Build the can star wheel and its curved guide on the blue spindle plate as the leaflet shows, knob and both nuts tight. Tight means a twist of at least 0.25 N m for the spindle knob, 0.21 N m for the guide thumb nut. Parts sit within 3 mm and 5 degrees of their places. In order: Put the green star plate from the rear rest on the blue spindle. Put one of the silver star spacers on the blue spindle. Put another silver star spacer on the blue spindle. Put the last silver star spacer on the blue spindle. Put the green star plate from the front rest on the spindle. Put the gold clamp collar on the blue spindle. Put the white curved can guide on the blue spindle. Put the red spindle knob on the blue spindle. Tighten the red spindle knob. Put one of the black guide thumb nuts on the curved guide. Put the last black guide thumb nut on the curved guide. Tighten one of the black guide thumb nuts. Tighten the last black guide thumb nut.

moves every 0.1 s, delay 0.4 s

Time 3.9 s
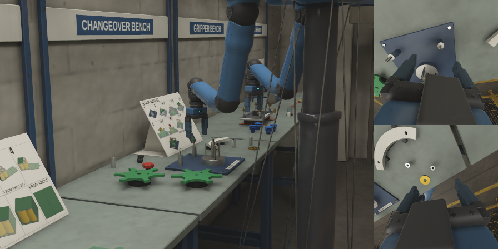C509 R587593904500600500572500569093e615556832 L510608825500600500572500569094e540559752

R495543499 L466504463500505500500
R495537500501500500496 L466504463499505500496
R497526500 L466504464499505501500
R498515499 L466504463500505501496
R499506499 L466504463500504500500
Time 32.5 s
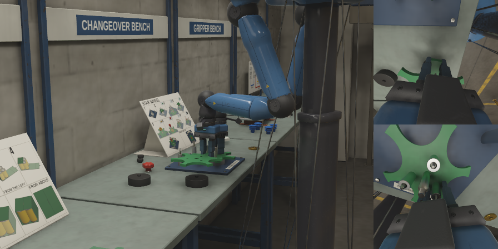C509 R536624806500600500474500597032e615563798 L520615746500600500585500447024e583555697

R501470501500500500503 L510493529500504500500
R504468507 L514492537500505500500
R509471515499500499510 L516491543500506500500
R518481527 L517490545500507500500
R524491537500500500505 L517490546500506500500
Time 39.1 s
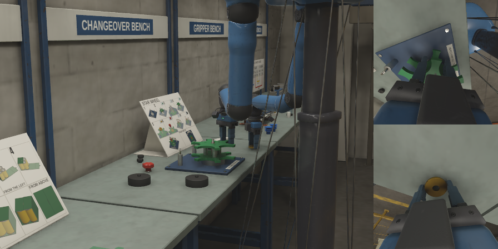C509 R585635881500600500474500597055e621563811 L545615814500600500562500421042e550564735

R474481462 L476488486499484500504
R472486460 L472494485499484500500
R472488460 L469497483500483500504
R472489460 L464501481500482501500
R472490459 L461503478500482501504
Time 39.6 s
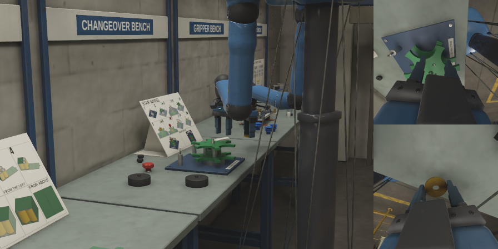C509 R576617869500600500474500597055e623564804 L539603811500600500573500432049e550564734

R472489459 L459504477500482500500
R472489459 L457505476500482500504
R471490460 L458506477499482501500
R471490460 L461506478499482501504
R471489460 L465506481500482501500
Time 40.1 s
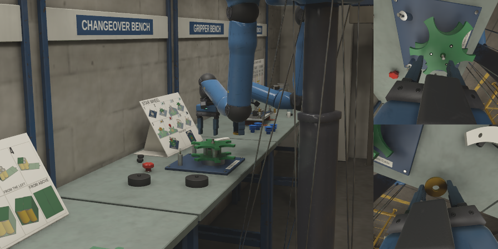C509 R560610846500600500474500597055e624564800 L521602801500600500592500460061e548564729

R471489459 L469506483500483501500
R471491459 L472506485499487501500
R472493460 L474507486499490500503
R474497463 L481507490500493500500
R477501468 L489507494500497501500
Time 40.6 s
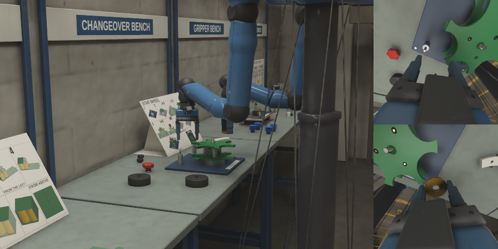C509 R545604824500600500474500597055e619564800 L498605789501600500600499494069e547564727

R485505479 L495504497500499501500
R493508490
R498505496
hold
hold
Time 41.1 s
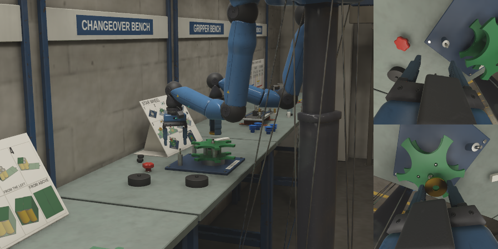C509 R530602803500600500474500597055e607562798 L486609782500600500599500511072e544564729

hold
R500503501
R500507501
R500512501
R500515500
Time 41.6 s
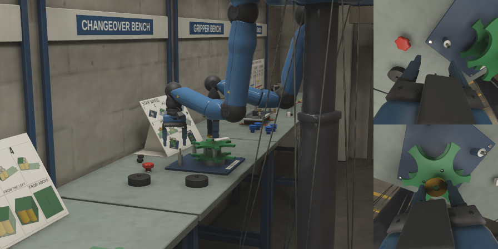C509 R528604801500600500474500597055e606562798 L486610782500600500599500512072e544564729

R501512500
R500507500
R500504500
hold
hold
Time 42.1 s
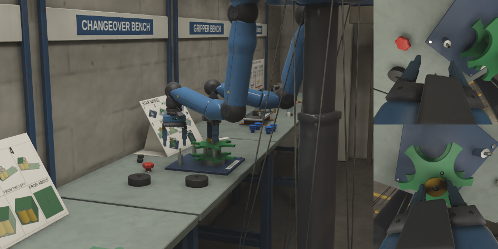C509 R528609801500600500474500597055e607562798 L486610782500600500599500512072e544564729

R500500500500500500513
hold
hold
hold
hold
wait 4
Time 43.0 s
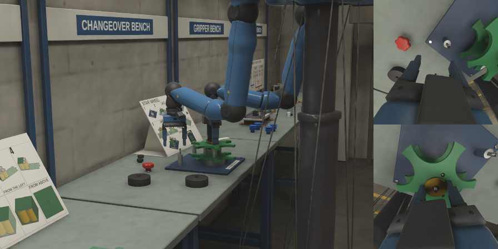C509 R528611801500600500474500597055e607562798 L486610782500600500599500512072e544564729

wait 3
R500495500 L495500497500496500500
R501489501500499500497 L489500494500491500500
R502484507500495500500 L484500491500487500500
R503482514500490500500 L480499490500484500500
R504486519500487500500 L479499489500483500500
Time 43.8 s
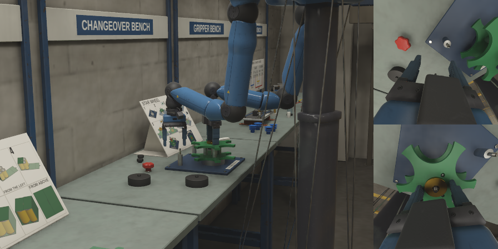C509 R528612801500600500474500597068e607562798 L486610782500600500599500512072e544564729

R505492524501486500497 L480500489500483500500
R507498528501485500500 L483500491500486501500
R508501532500484499500 L488500493499490500500
R509503535500483499500 L494499496499494500500
R509505537500483500495
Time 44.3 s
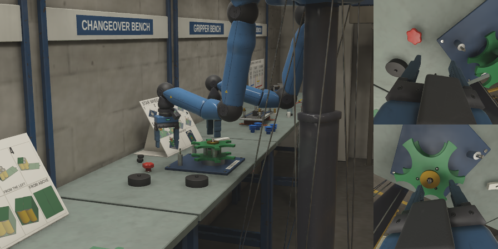C509 R529604805500600500464500593065e607562799 L478610778500600500594500533072e540563730

R509506535501484500500
R508506532501484500500
R506506528500486500500
R505507523500489500500
R504507517501493500500
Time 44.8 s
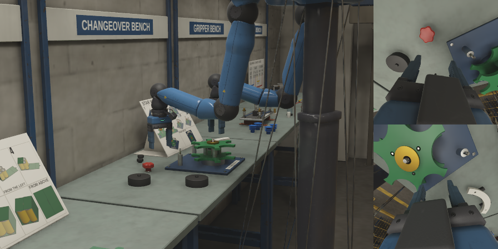C509 R534605825500600499434501575057e609562803 L471610774500600500586500552072e537563731

R502507511501496500500
R501504505
hold
hold
hold
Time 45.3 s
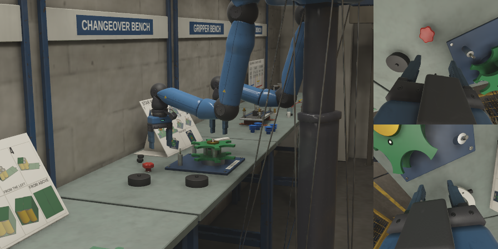C509 R537609839500600499419500558057e609562806 L471610774500600499586500552072e537563731

B501497503
B506488510
B512475519
B518463527
B523455534
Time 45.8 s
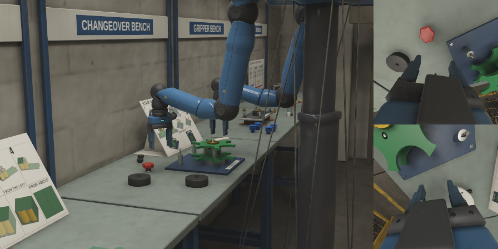C509 R538610840500600500418500557057e609562806 L471610774500600499586500552072e537563731

B525450538
B525449539
B524453536
B520461531
B514471523
